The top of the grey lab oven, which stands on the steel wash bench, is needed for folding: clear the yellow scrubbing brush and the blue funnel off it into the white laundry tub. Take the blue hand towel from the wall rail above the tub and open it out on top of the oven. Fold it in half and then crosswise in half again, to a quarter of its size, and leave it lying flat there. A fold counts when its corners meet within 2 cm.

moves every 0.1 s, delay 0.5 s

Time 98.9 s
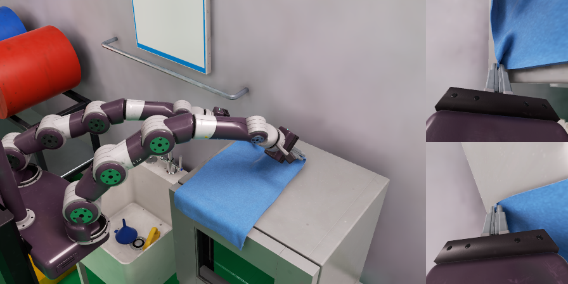C536 R568714522567567532446574459006e461670491 L527714557592538507464591480018e404692547

R499496502500500499500 L497496500499500498500
R501492505500500498500 L497491501498499495500
R504488507499499496500 L496487503498498493500
R505485509499499495500 L495484504497498491500
R503484509498499495500 L493483502494498491500
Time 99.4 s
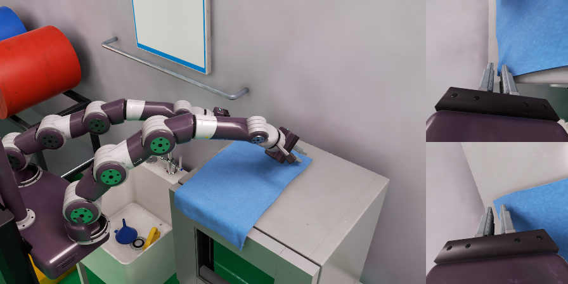C536 R568714522567567532446574459017e461670491 L528714557592538507464591480018e404692547

R498485507495498495500 L489484501492498493500
R491484504492497495497 L484485501489498496500
R484484500488496495500 L478486501486498500500
R480485498486495496500 L474486500483499502500
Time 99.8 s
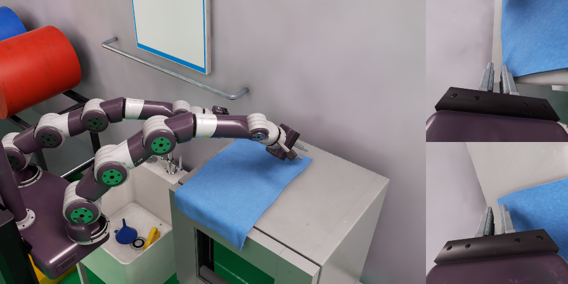C536 R571710524569565532450575457017e462671493 L527710558595531508472593476018e402688548

R479485498486495497500 L473487500482499502500
R480486499486495498496 L474488500483498502500
R481486499485494498500 L475489500484497503500
R482487498485494498500 L475489499483497504500
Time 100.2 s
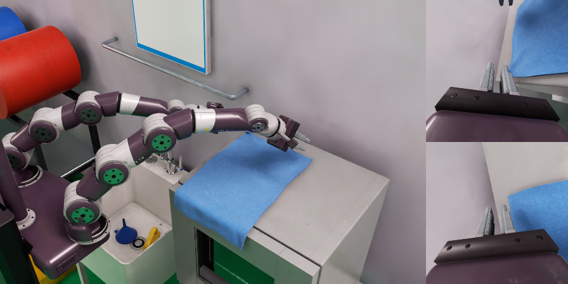C536 R570704527572563529457574449014e458668494 L523704558597525509480590462018e396680547

R482489498486494499500 L474490498483498504500
R481491499486494499500 L473493496483498504500
R482493498487493499500 L472496494484498505500
R483496499487492499497 L471499492484498507500
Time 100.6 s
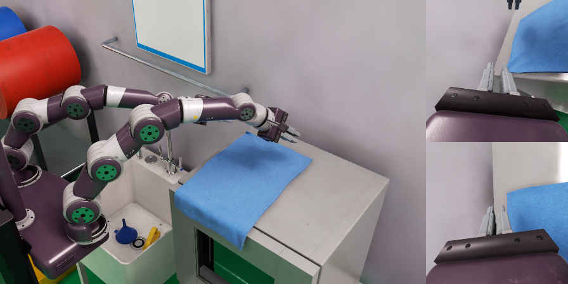C536 R561698526573565521465562430010e451662495 L512698558596529504480577439018e387675548

R484499499487492499500 L470503491484498508500
R485500498487492499500 L470504490484498508500
R485500498487492499500 L470504489484498508500
R484501499487491500500 L469504489485498508500
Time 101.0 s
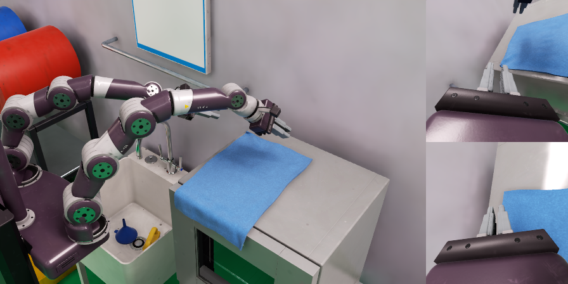C536 R554694526573567514474546415010e445657496 L502694557594535500478557421018e377667548

R484500499487491500500 L469504489485497509500
R485500498488491500495 L470504489486497509500
R485500498489492500500 L471504489487497509500
R487500499491494501500 L476503491490498508500
